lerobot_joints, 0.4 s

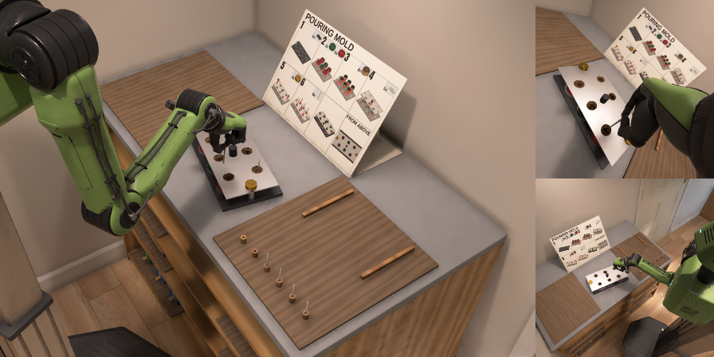R joints -3 5 111 -71 9, 464 -193 142, 0 0 -100, 99 -12 0, 0, tips 17 36 106, 19 52 108, 6 43 71, -10 41 62. Torso joints 936. Base. Camera -436 -863 1120, 61 38 -69, 53 -85 1
{"j1.pos": -3.2, "j2.pos": 5.5, "j3.pos": 110.9, "j4.pos": -71.2, "j5.pos": 8.8, "grip.pos": 0, "thumb_x.pos": 17.0, "thumb_y.pos": 36.4, "thumb_z.pos": 106.0, "index_x.pos": 19.0, "index_y.pos": 52.1, "index_z.pos": 107.9, "middle_x.pos": 6.4, "middle_y.pos": 43.4, "middle_z.pos": 70.5, "ring_x.pos": -9.9, "ring_y.pos": 40.8, "ring_z.pos": 62.2, "t1.pos": 936.5, "forward.pos": 0.0, "left.pos": 0.0, "turn_left.pos": 0.0}

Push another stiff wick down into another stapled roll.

{"j1.pos": -6.7, "j2.pos": 6.0, "j3.pos": 105.9, "j4.pos": -56.6, "j5.pos": 5.3, "grip.pos": 0, "thumb_x.pos": 17.2, "thumb_y.pos": 37.2, "thumb_z.pos": 105.5, "index_x.pos": 19.0, "index_y.pos": 51.6, "index_z.pos": 106.9, "middle_x.pos": 6.3, "middle_y.pos": 43.3, "middle_z.pos": 70.4, "ring_x.pos": -9.9, "ring_y.pos": 40.8, "ring_z.pos": 62.2, "t1.pos": 936.5, "forward.pos": 0.0, "left.pos": 0.0, "turn_left.pos": 0.0}
